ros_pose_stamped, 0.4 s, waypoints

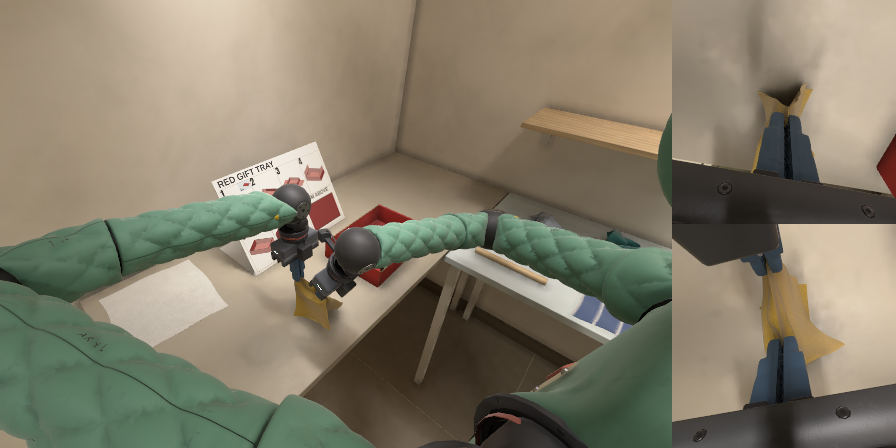R 579 135 115, 42 17 -89, 38 -92 0, 2. L 658 167 112, -5 -2 -100, 37 -93 0, 3. Base. Camera 79 349 701, 73 -36 -58, -42 -91 3
right_pose: {position: {x: 0.5788, y: 0.1353, z: 0.1152}, orientation: {x: -0.954, y: -0.189, z: -0.228, w: 0.044}}
right_gripper: {position: 0.0024}
left_pose: {position: {x: 0.6584, y: 0.1670, z: 0.1120}, orientation: {x: 0.981, y: 0.190, z: -0.026, w: 0.007}}
left_gripper: {position: 0.0030}
base: {forward: 0.0000, left: 0.0000, turn_left: 0.000}

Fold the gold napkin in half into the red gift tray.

right_pose: {position: {x: 0.5857, y: 0.1321, z: 0.1658}, orientation: {x: -0.954, y: -0.189, z: -0.227, w: 0.044}}
right_gripper: {position: 0.0019}
left_pose: {position: {x: 0.6655, y: 0.1647, z: 0.1639}, orientation: {x: 0.981, y: 0.190, z: -0.026, w: 0.007}}
left_gripper: {position: 0.0019}
